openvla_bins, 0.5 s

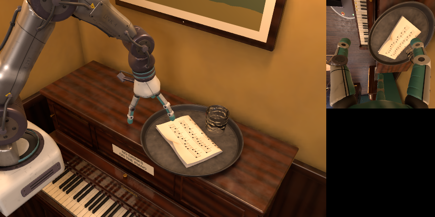R -33 6 920, 12 73 67, 87 -40 28, 119, tips 0 -69 123, 60 35 123, -59 34 123. Camera 1892, 1 -78 -63

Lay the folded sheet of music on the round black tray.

127 127 127 128 128 128 255 128 128 128 128 128 128 128 128 128
